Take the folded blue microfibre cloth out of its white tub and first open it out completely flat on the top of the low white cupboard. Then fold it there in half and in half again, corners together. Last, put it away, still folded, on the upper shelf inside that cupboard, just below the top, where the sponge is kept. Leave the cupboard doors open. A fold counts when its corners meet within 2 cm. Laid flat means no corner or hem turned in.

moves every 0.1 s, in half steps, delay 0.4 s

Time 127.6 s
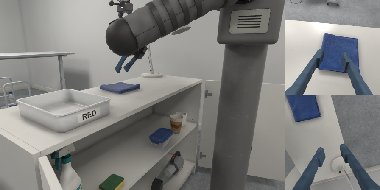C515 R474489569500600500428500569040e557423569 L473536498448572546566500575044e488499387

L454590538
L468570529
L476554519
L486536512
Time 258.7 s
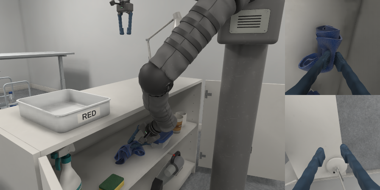C515 R474489569500600500419500558040e557422569 L487628471441569542444428541007e510526384

L572532448472500460500
L551522464480500470500
hold
hold
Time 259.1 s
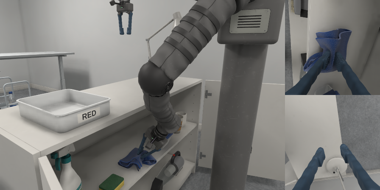C515 R474489569500600500419500558040e557422569 L502638461458586530431449550007e508525383

hold
hold
hold
L502516499
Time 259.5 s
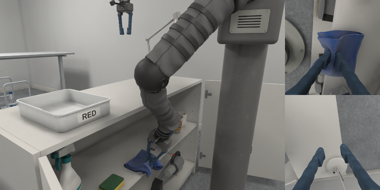C515 R474489569500600500419500558040e557422569 L509641455471593521424464555007e506523384

L500532500
L489534508501500502500
L474526519504500507500
L458512531507500510500
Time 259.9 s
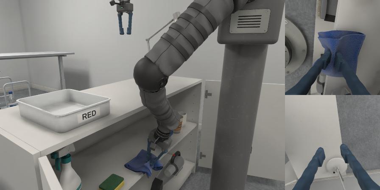C515 R474489569500600500419500558040e557422569 L509641455472594520424466555006e506523385

L447504537509500513500
L439498544511500517500
L436496545512500518500
L438496545514500518500
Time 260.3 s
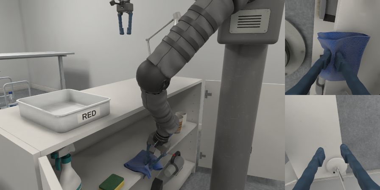C515 R474489569500600500419500558040e557422569 L507646457470593522425463554006e508525388

L442496540514500518500
L459498529
hold
hold
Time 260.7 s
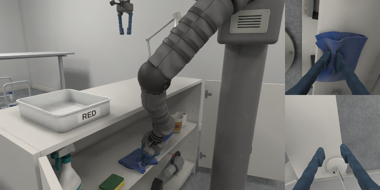C515 R474489569500600500419500558040e557422569 L497645464462589527428453552006e509526391

hold
hold
L497494504502500504526
L496486505504500507540
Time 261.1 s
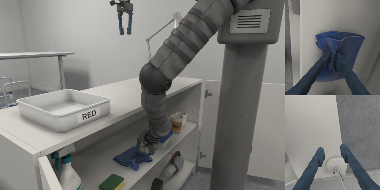C515 R474489569500600500419500558040e557422569 L492645467458585531431448550006e510527393

L500476500504500507540
L506468494504500507533
L521456484503500505500
L532446476
L544436463
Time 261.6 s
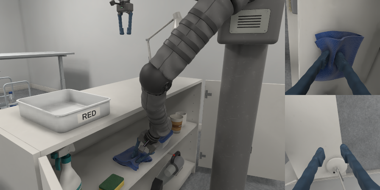C515 R474489569500600500419500558040e557422569 L492643468456584532432446549038e510527392

L551432450498500496500
L558426435495500491500
L564426425491500487500
L563432426491500487500
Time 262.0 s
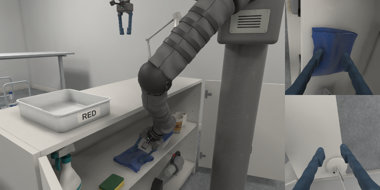C515 R474489569500600500419500558040e557422569 L496636465454583533433444549048e509525384

L554444435491500487500
L536462456
hold
hold
